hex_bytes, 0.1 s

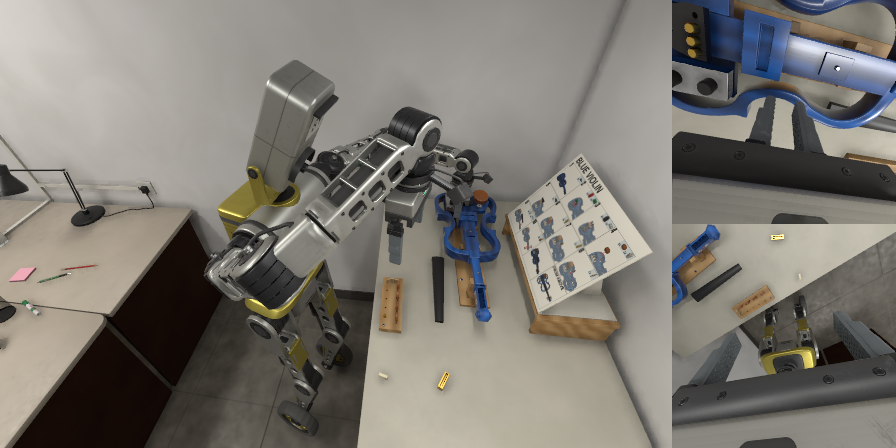R 95 436 448, 0 100 0, -47 0 -88, 110. L 365 789 917, 1 100 0, -18 0 -98, 21. Base. Camera 931, -6 66 75, 100 9 0

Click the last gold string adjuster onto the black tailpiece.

80080080080080080000075892280B800800800CE2800800800
